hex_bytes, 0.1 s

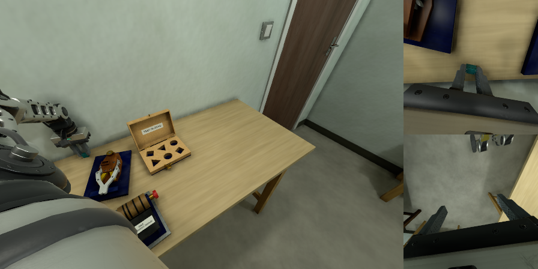R 393 75 -35, 0 100 0, -82 0 57, 110. L -520 516 458, 0 100 0, -96 0 -28, 22. Base. Head 34 42. Camera 541, 0 66 75, 100 0 0

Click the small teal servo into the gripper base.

8008008008008008000007FD8017D6800800800FFF800800800800800
